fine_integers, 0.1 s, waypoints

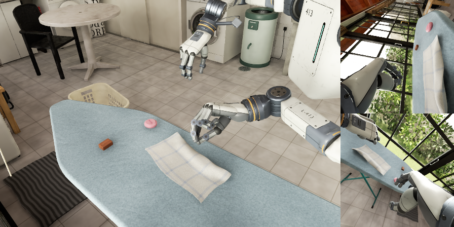R 400 -129 1040, 6 5 -100, 76 64 8, 51, tips 15 14 124, 24 80 126, 7 80 125, -10 40 66, -22 39 60. L 433 172 998, 65 44 -62, -75 50 -43, 0, tips 15 -43 124, 23 -52 125, 6 -51 125, -10 -40 62, -21 -39 56. Camera 516 680 1440, -2 -82 -57, -100 6 -5
40030,-12916,103990,13111,28172,1122,5110,1451,1387,12416,2390,7975,12552,654,8020,12533,-1012,4016,6624,-2156,3897,5982,43269,17175,99838,-12365,18599,49,0,1485,-4326,12358,2327,-5151,12543,600,-5085,12486,-990,-4030,6197,-2071,-3920,5616

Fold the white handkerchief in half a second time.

40055,-12883,103981,13093,28225,1003,5141,1457,1362,12415,2387,7987,12553,645,7873,12528,-1016,4029,6592,-2095,3898,5918,43158,17218,99774,-12598,18600,46,32,1488,-4442,12295,2259,-4942,12476,600,-4945,12422,-998,-4037,6067,-2048,-3918,5489
